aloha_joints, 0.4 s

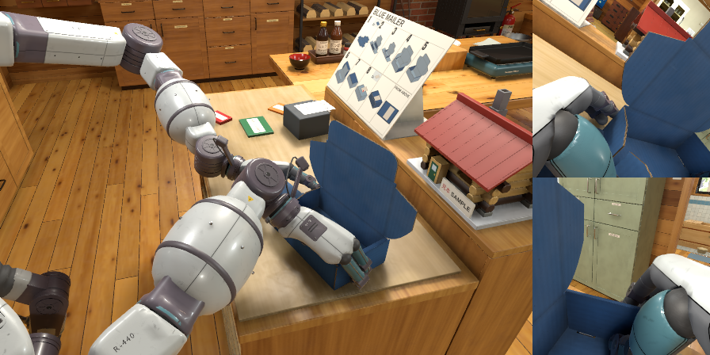R joints 76 42 -56 103 2 -98 121, 833 -311 813, 51 -6 -86, 29 -93 23, 6, tips 22 45 151, 29 72 154, 7 71 152. L joints 104 35 -106 103 160 38 -1, 788 -99 819, 27 -89 -37, -96 -29 0, 119, tips 22 19 149, 30 -133 152, 6 -135 152. Torso joints 384. Base. Camera 538 -760 1388, 21 79 -57, 96 -26 -1
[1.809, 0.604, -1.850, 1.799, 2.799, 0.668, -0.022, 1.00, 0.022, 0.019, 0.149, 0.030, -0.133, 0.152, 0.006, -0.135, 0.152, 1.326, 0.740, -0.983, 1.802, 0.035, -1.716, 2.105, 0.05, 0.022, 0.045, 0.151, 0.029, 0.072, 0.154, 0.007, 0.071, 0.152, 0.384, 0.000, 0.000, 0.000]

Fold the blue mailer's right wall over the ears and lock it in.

[1.809, 0.603, -1.850, 1.798, 2.799, 0.670, -0.022, 1.00, 0.021, 0.017, 0.149, 0.030, -0.131, 0.152, 0.006, -0.135, 0.152, 1.326, 0.740, -0.983, 1.801, 0.035, -1.715, 2.105, 0.08, 0.020, 0.043, 0.151, 0.030, 0.073, 0.153, 0.007, 0.073, 0.152, 0.384, 0.000, 0.000, 0.000]
